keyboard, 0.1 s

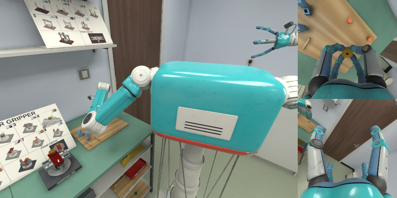R 574 49 781, -79 14 59, 61 8 79, 126, tips 0 -73 123, 72 0 123, 0 72 123, -72 0 123. L -344 531 850, -26 95 19, -69 -32 65, 21, tips 0 17 123, 17 0 123, 0 -18 123, -18 0 123. Base. Camera 668, 0 45 89, 100 -1 0

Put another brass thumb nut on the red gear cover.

L> a3 r2 s16 i3 q7 x14
